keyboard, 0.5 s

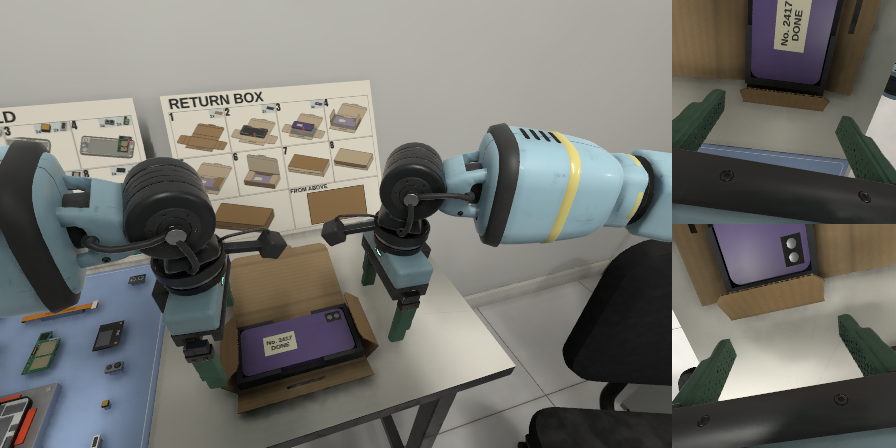R 68 392 318, -9 100 -3, -29 0 96, 97. L -149 372 251, 0 100 5, 17 4 -98, 105. Base. Camera 445, 0 61 80, 100 0 0

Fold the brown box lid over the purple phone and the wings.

R> a17 f4 w74 k3 j9 x77 L> d30 r16 s17 i7 e26 j16 x11
